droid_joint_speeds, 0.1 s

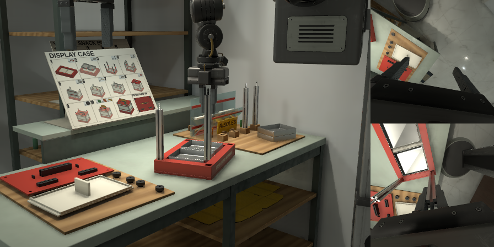R joints 97 3 -112 123 -69 -6 116, 362 -57 218, 0 0 -100, -100 -2 0, 18. L joints -29 132 28 118 -64 28 145, 432 421 426, 0 0 -100, 0 100 0, 110. Torso joints 914. Base. Camera -50 1121 454, 37 -90 -22, -92 -38 0

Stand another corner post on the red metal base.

[-0.05, -0.01, -0.03, -0.04, 0.01, -0.04, -0.03, 0.99, -0.01, 0.00, -0.01, -0.01, 0.00, 0.00, -0.02, 0.00, 0.000, 0.000, 0.000, 0.00]
